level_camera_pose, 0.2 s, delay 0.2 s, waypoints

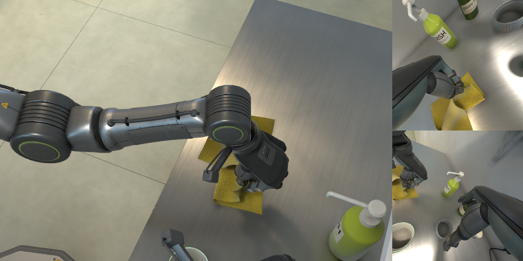R 74 746 135, 0 100 0, 93 0 38, 114, tips 18 -13 147, 25 124 148, 5 125 149, -15 125 145, -33 123 122. L 74 893 381, -25 96 16, -91 -29 30, 0, tips 19 -48 149, 26 -62 150, 5 -60 149, -14 -58 145, -33 -60 130. Camera 965, -3 87 49, 100 3 0
R518686284500600500593500538114t500500500i500500500m500500500r500500500l500500500 L519723345475596516409471530000t500500500i500500500m500500500r500500500l500500500

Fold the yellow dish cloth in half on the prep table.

L524732341471594519410466528000t501477491i498514495m500504498
